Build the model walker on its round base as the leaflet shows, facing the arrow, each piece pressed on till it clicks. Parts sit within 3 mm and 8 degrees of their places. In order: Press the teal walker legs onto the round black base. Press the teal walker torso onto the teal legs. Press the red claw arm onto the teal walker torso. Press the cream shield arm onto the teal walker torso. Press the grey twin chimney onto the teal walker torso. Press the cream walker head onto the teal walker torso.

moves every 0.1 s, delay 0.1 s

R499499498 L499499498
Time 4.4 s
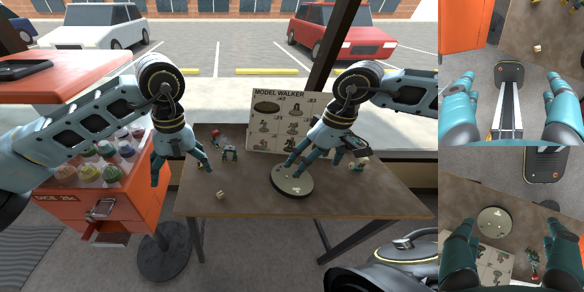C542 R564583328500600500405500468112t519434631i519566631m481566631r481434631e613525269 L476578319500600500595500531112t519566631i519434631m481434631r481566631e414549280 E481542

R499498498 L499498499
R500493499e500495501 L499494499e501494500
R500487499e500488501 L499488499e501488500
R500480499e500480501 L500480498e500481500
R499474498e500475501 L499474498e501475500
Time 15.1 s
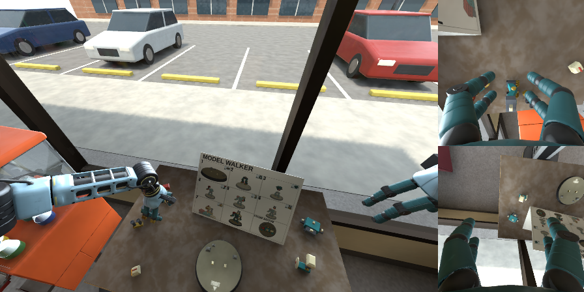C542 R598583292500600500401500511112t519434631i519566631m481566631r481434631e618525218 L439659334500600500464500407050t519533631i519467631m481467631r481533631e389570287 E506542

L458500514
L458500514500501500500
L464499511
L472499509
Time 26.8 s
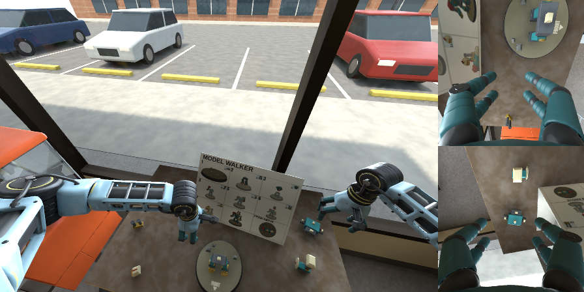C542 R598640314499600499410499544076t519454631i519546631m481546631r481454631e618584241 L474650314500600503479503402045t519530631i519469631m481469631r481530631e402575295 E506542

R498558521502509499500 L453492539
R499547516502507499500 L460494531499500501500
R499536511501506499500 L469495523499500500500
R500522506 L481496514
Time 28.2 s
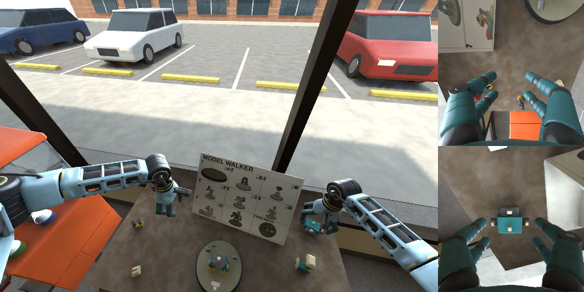C542 R597666323500600500417500556076t519454631i519546631m481546631r481454631e608596249 L454647331500600500479501402045t519530631i519469631m481469631r481530631e393569290 E506542

R499499499
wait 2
R502510500
R504521501
R504529501
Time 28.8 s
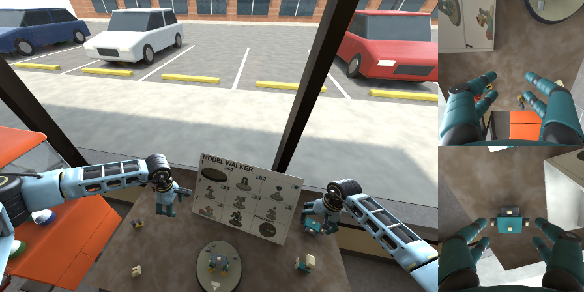C542 R597666324500600500417500556076t519454631i519546631m481546631r481454631e608597249 L454647331500600500479501402045t519530631i519469631m481469631r481530631e393569290 E506542

R502528501
R500519500
hold
hold
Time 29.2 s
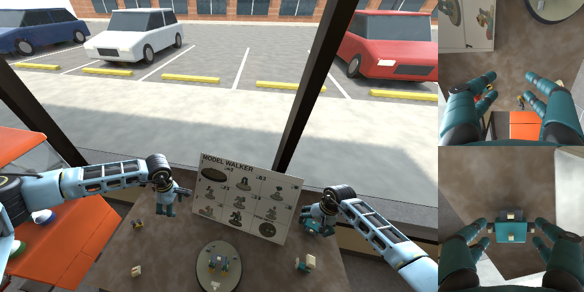C542 R598675324500600500417500556076t519454631i519546631m481546631r481454631e604599250 L454647331500600500479501402045t519530631i519469631m481469631r481530631e393569290 E506542

R500500498
hold
hold
hold
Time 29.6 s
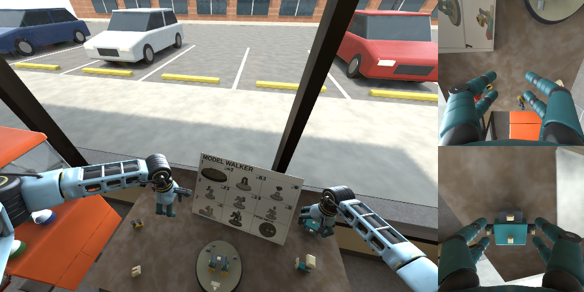C542 R598676324500600500417500556076t519454631i519546631m481546631r481454631e604599250 L454647331500600501479501402045t519530631i519469631m481469631r481530631e393569290 E506542

Rt500505500i500494500m500494500r500506500
Rt500512500i500487500m500487500r500513500
hold
Rt500512500i500488500m500488500r500512500
Rt500512500i500488500m500488500r500512500
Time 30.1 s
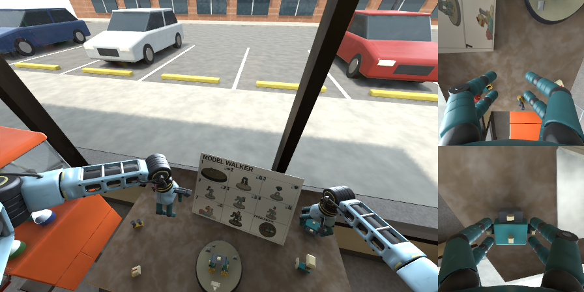C542 R598676324500600500417500556057t519464631i519536631m481536631r481464631e604599250 L454647331500600500479501402045t519530631i519469631m481469631r481530631e393569290 E506542

Rt500502500i500496500m500496500r500504500
Rt500507498i500487497m500487497r500512497
Rt500513496i500478494m500478494r500521494
Rt500515496i500476494m500476494r500524494
Rm500477494r500523494
hold
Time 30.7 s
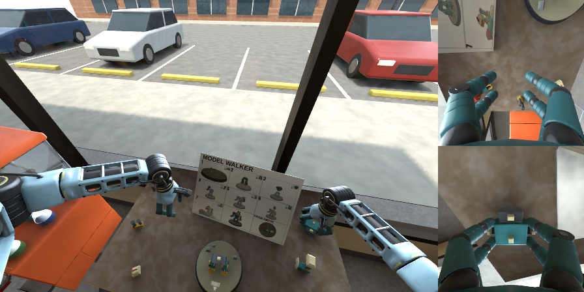C542 R598676324500600500417500556048t519468631i519532631m481532631r481468631e604599250 L454647331500600500479501402045t519530631i519469631m481469631r481530631e393569290 E506542

hold
R497488495500497500500
R493476489500492500500
R486466477501480500500
R477462464501468500500 L500499498
R468460452500456500500
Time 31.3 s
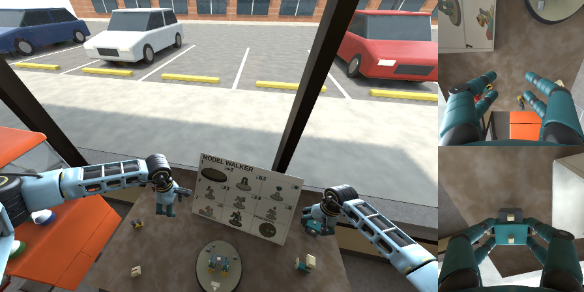C542 R597670321500600501413500549048t519468631i519532631m481532631r481468631e608597247 L454647331500600500479500402045t519530631i519469631m481469631r481530631e393569290 E506542

R461460444499449500500
R454465442499443500500
R449472443499440500500
R447480448498438501500
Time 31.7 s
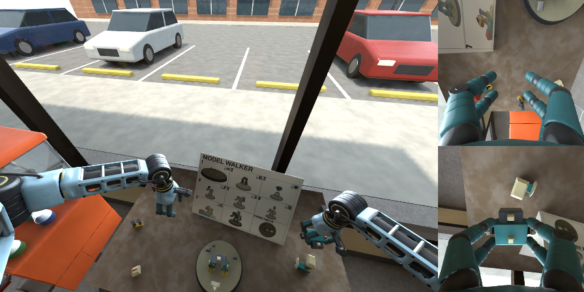C542 R585658306501600502400501497048t519468631i519532631m481532631r481468631e617587237 L454647331500600500479500402045t519530631i519469631m481469631r481530631e393569290 E506542

R446486454498437501500
R445489461499437501500
R442490468499437501500
R440489474499438501500
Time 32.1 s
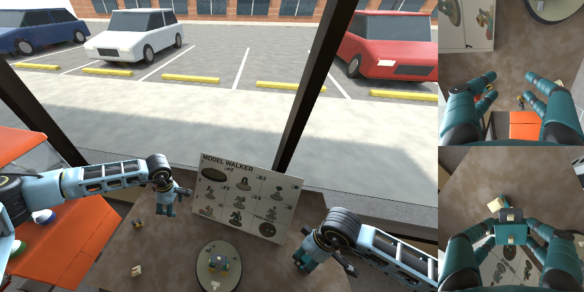C542 R567652290500600501426501433048t519468631i519532631m481532631r481468631e619584234 L454647331500600500479500402045t519530631i519469631m481469631r481530631e393569290 E506542

R438489479499438501500
R437490485500438501500
R436491490500438501500
R433490496500438501500
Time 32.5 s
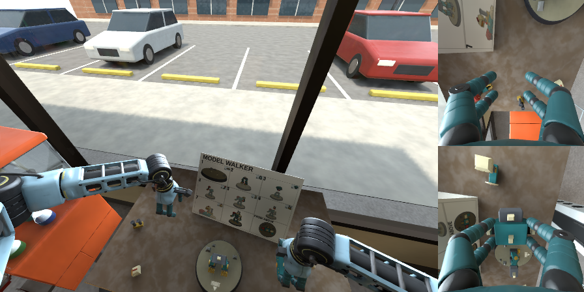C542 R547649283499600500489500401048t519468631i519532631m481532631r481468631e612594242 L454647331500600501479501402045t519530631i519469631m481469631r481530631e393569290 E506542

R430489502500438501500e451520558
R428489508500438501500e446509566
R427489513500439501500e443495570
R431490516500443501500e442486565
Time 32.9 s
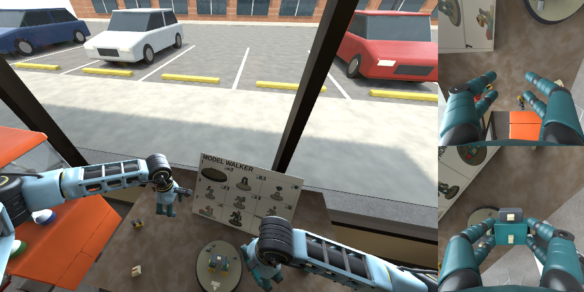C542 R524646283499600499557500418048t519468631i519532631m481532631r481468631e597602259 L454647331500600501479501402045t519530631i519469631m481469631r481530631e393569290 E506542

R438493517500450501500
R451500515500461501500
R464506512500472501500
R480507507500484501500
